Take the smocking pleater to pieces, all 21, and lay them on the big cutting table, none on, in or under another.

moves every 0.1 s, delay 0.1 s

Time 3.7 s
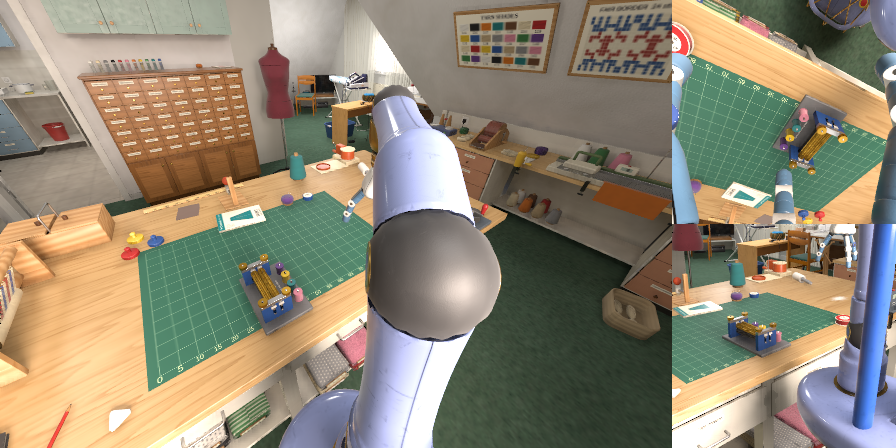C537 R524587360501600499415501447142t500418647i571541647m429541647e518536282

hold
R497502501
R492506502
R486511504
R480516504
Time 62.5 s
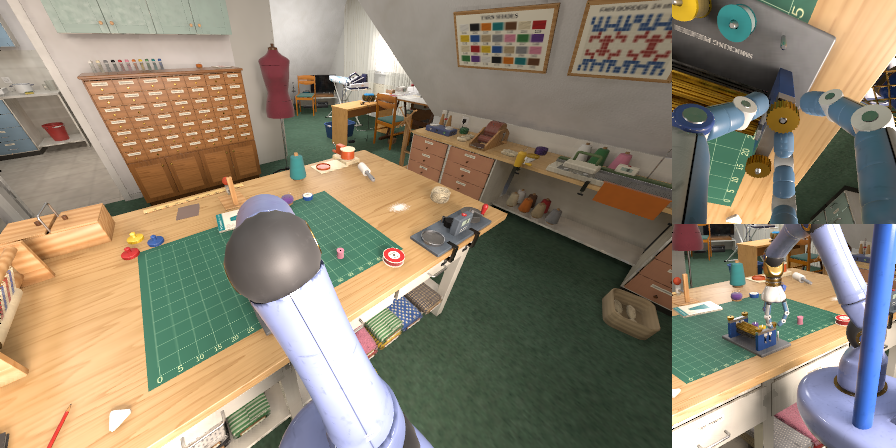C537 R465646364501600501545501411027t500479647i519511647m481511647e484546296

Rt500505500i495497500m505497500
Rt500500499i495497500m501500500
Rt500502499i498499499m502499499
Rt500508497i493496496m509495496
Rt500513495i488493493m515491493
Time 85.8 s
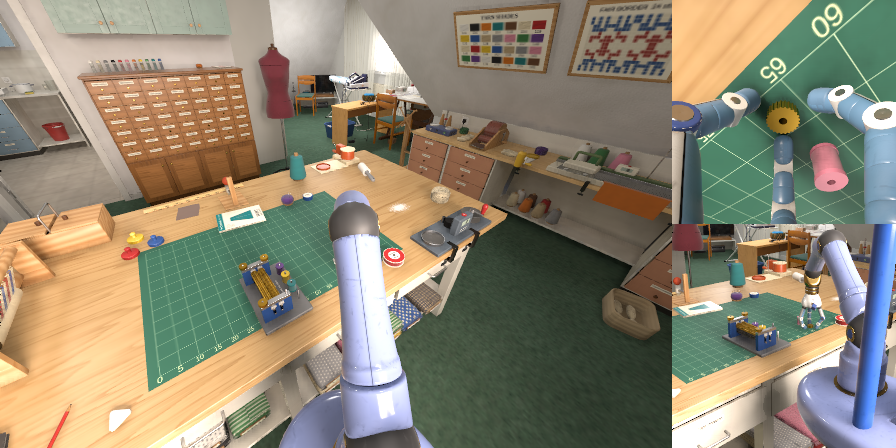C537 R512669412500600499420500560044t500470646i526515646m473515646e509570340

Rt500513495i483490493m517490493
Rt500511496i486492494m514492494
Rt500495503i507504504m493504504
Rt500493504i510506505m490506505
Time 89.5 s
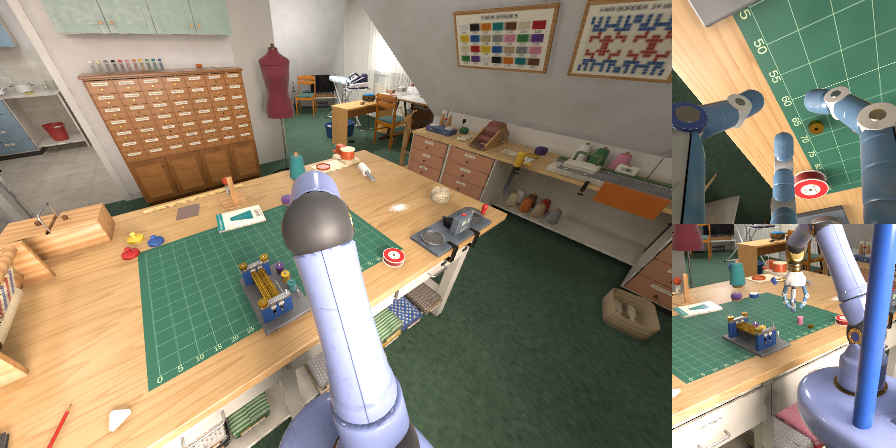C537 R488639392499600500537501593038t500473647i524513646m476513647e494550313

R489494488500519500500
R488495488500519500500
R488496489500520500500
R488497489500520500500e492498490
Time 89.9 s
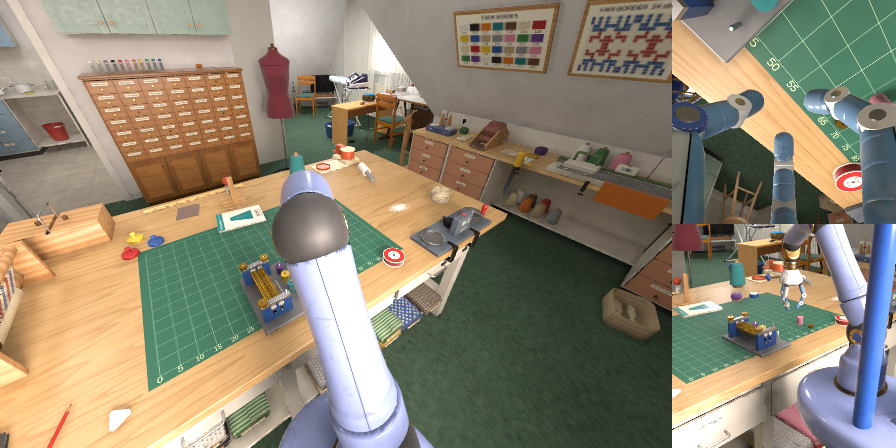C537 R483636387499600501562500578038t500473647i524513646m476513647e492548308

R488498490500519500500
R488500489500519500500
R489500489500519501500
R489499490500519501500
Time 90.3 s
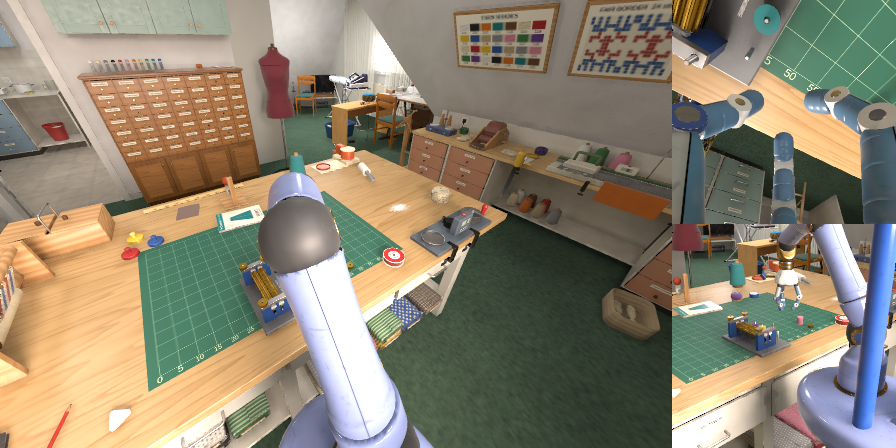C537 R479636382499600501582500557038t500473647i524513646m476513647e489547304

R488500490499520500500
R488500490499520500500
R488500489500519500500
R489500489500519500500
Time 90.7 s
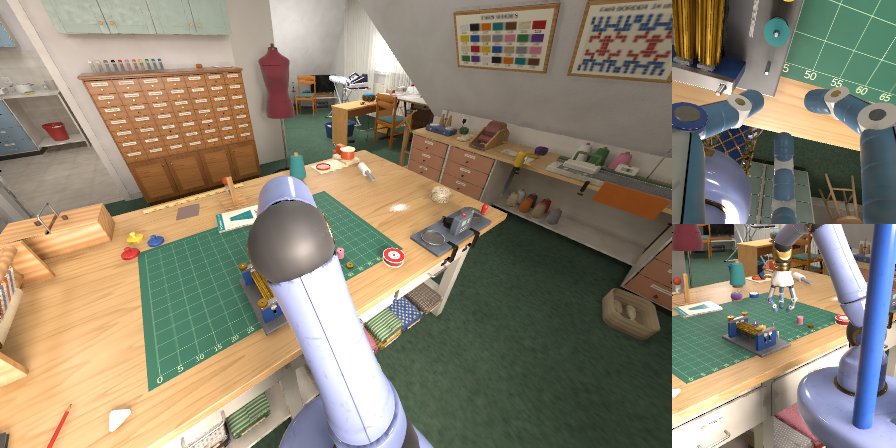C537 R474635378499600501595501530038t500473647i524513646m476513647e487546300

R489500489500519500500
R488500489500520500500
R489499489500519500500
R489500489499519500500
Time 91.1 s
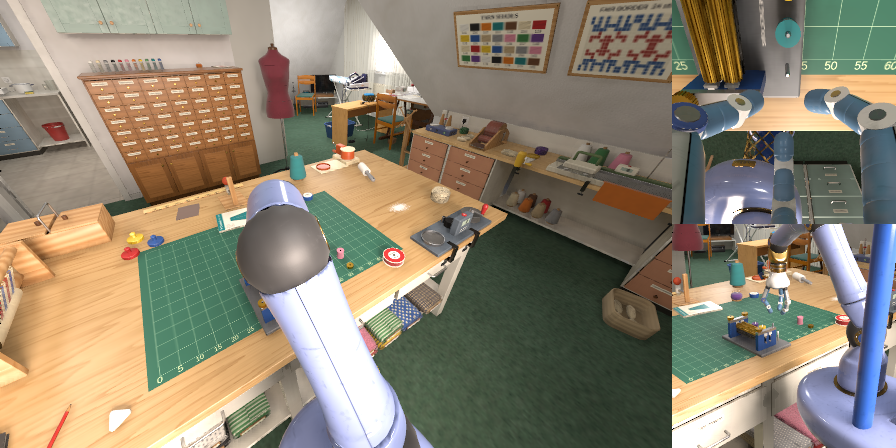C537 R469636373499600502600501502038t500473647i524513646m476513647e486545296

R489500490499520500500
R489500490500519500500
R489499489500519500500
R488499489500520500500
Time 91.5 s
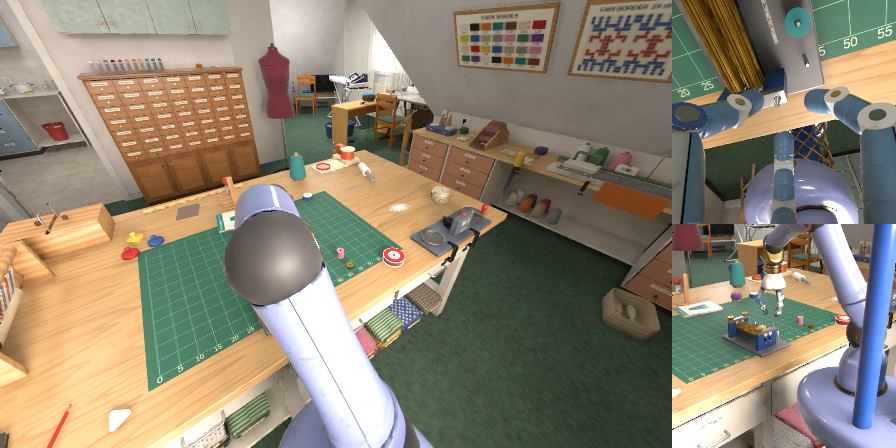C537 R465635368500600502596501473038t500473647i524513646m476513647e484545293

R488500490500520500500
R489501490500519500500
R489500489500519500500
R489500489500519500500
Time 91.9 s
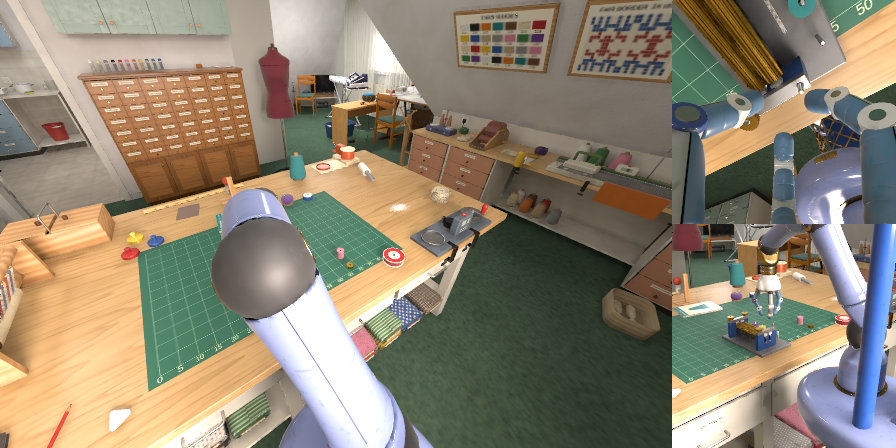C537 R460636363500600502584501446038t500473647i524513646m476513647e483545290

R489500490500519500500
R488500490499520500500e491503491
R488500489499520500500
R489500489500519500500
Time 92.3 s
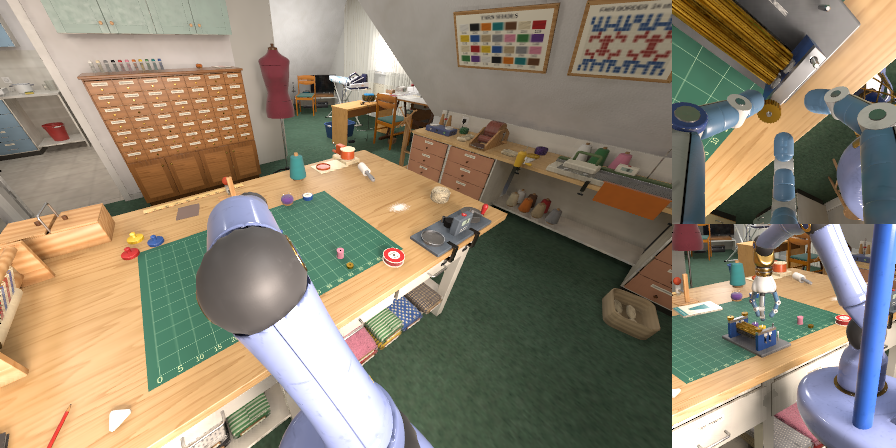C537 R455635358501600501565501424038t500473647i524513646m476513647e480545286

R491502491500519500500e487504489
R492505493500519500500e479509488
R493509495500518500500e476513489
R498512498500515500500e473516490
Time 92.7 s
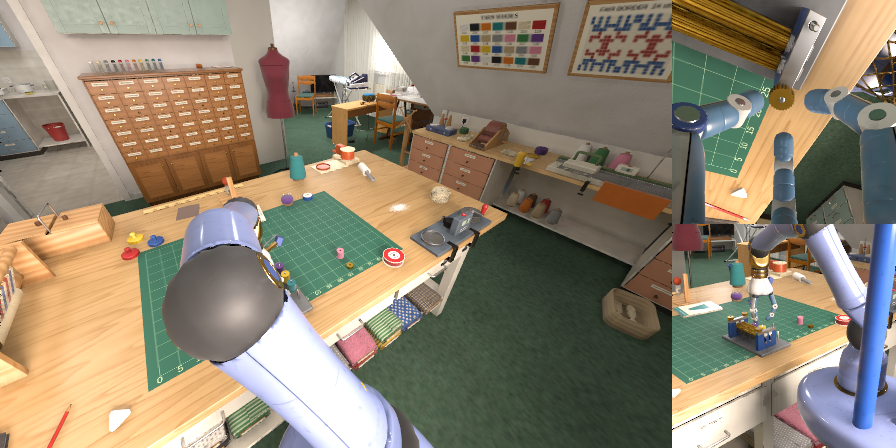C537 R451637354501600501541501409038t500473647i524513646m476513647e473549281

R500510500500511500500e476515492
R500508500500507500500e482512495
R500507500500504500500e487510497
R500508500e490508499
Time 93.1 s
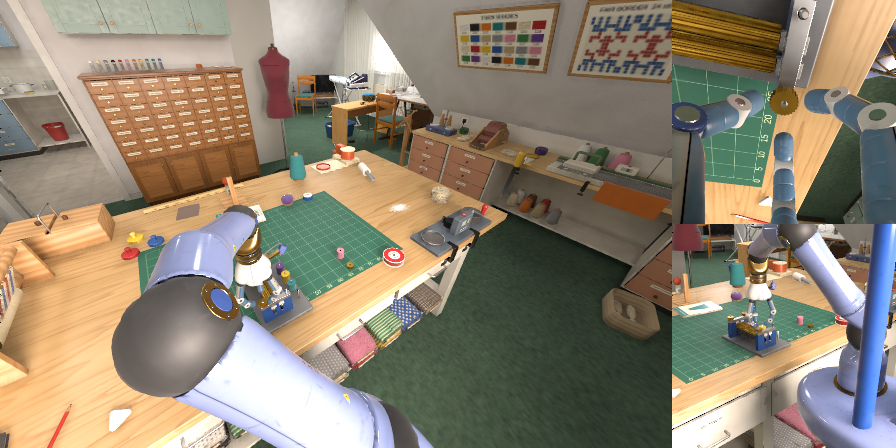C537 R450641353501600501527501404038t500473647i524513646m476513647e464554278

R500508500e491507499
R501508500e492507499
R501507500e492507499
R501505501e492507499
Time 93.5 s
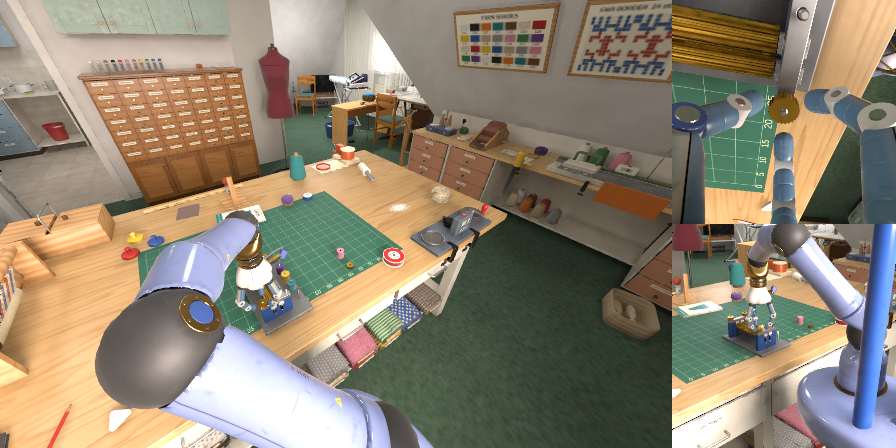C537 R450645353501600501526501404038t500473647i524513646m476513647e461557278

R500503501e493506499
R500502500e494506498
hold
hold
